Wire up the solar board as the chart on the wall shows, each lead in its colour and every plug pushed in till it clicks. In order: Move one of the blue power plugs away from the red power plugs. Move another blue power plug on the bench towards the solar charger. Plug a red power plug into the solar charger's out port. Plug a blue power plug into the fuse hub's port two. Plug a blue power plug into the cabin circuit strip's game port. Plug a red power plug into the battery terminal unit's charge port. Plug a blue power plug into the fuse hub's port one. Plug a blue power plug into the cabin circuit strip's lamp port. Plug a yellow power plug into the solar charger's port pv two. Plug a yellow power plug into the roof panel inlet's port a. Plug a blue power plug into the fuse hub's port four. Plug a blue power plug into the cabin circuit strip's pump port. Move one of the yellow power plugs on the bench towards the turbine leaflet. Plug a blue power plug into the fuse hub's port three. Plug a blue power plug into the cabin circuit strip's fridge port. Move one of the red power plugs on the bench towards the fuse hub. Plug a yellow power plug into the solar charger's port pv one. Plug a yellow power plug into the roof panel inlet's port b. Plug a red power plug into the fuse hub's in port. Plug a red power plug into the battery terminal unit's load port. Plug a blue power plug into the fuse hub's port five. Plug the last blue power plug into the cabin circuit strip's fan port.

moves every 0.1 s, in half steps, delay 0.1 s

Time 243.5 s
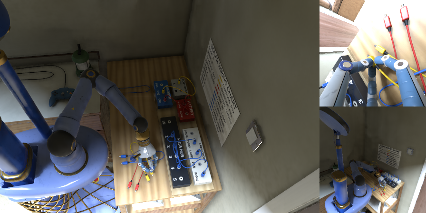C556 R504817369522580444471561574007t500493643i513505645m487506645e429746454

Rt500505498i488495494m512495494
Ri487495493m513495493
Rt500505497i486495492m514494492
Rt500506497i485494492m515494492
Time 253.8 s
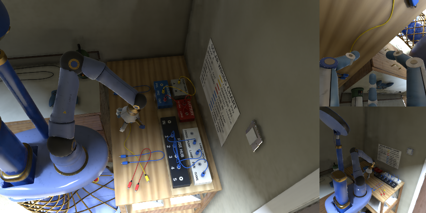C556 R467805428466593511408470474065t500460647i535520647m465520646e424696431

R503502473473556514500
R503500473473556514500
R503502473472556512500
R502502472470554514500e515534524
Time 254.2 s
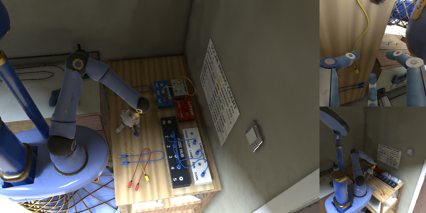C556 R467805422461591509411460521065t500460647i535520647m465520646e427702435

R502502472470554514500
R503504473469554512500
R503504473469554512500
R503502473468554510500
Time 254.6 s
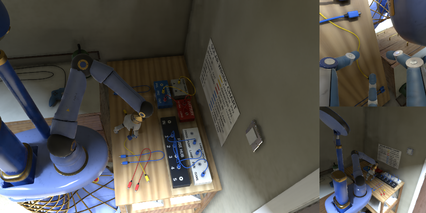C556 R468805416455589506433462564065t500460647i535520647m465520646e431708439

R503502473468554510500e516538518
R500502473466552511500
R502504472465552510500
R502504472464552508500
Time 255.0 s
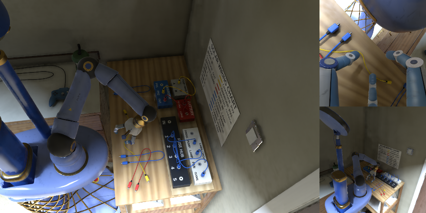C556 R468806409450586503473481594065t500460647i535520647m465520646e436718443

R502504472464552508500
R502504472464552508500e523544511
R504504470464550508500e523546511
R502504472463550509500e525546507
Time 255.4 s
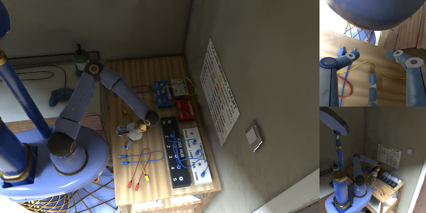C556 R469806404446584501508504600065t500460647i535520647m465520646e439725445

R502504469461550508500e523544505
R502504469460550506500e526532499
R502506469460548506500e527512490
R503508466460548506500e527522493
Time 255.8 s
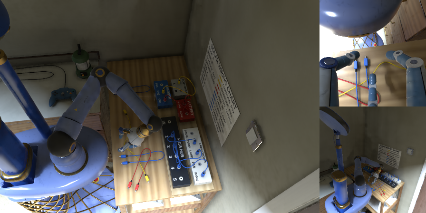C556 R469807397441581498543534584065t500460647i535520647m465520646e444734446

R503506466459548504500e527526493
R502510464457546506500e529520489
R502514462457546506500
R503520463456546504500e531534488
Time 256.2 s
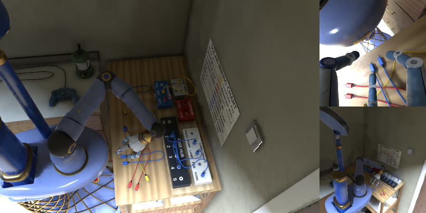C556 R469809389436577496566557549065t500460647i535520647m465520646e451738444

R504532468455544502500e530530486
R501542474462536502500
R500542486478520501500
R499532496493508500500
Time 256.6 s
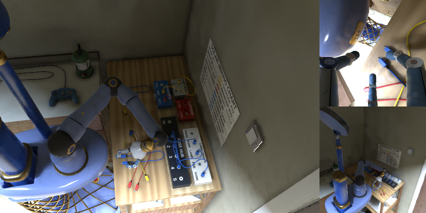C556 R470817383432573493573568509065t500460647i535520647m465520646e457746442

R500514497
R500504497
hold
hold
R501500502500498497500t500505500i495497500m504498500
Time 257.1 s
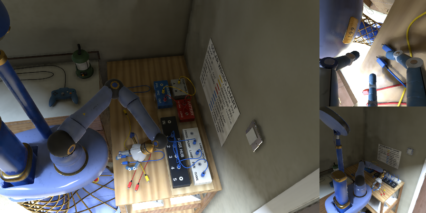C556 R470820382432573493573568507065t500460647i535520647m465520646e458749441

R501502502t500511500i490494500m509495500
R501506502t500512500i489494500m510494500
R501508502502498499500t500512500i489493500m510494500
R501512502500498497500i493496500m510494500
